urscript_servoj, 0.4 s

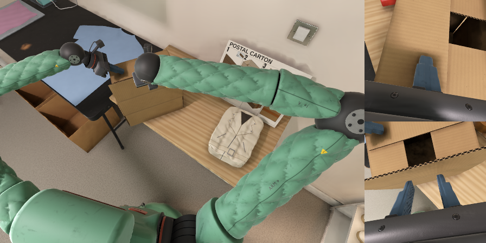R joints 141 40 -108 125 -78 65 59, 613 -39 1125, 49 23 -84, 42 -91 0, 40. L joints 119 56 -104 114 -64 48 -11, 738 139 1040, 30 -64 -70, -91 -42 0, 0. Torso joints 451. Camera 118 -226 1703, 48 6 -87, 9 -100 -2
servoj([2.4597, 0.7014, -1.8811, 2.1777, -1.3562, 1.1317, 1.0341]) # right
rq_move(161) # right
servoj([2.0832, 0.9750, -1.8210, 1.9961, -1.1100, 0.8362, -0.1968]) # left
rq_move(255) # left
set_torso([0.451])

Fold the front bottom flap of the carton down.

servoj([2.4320, 0.7014, -1.8747, 2.1413, -1.3530, 1.1249, 0.9673]) # right
servoj([2.0822, 0.9732, -1.8241, 1.9941, -1.1122, 0.8385, -0.1951]) # left
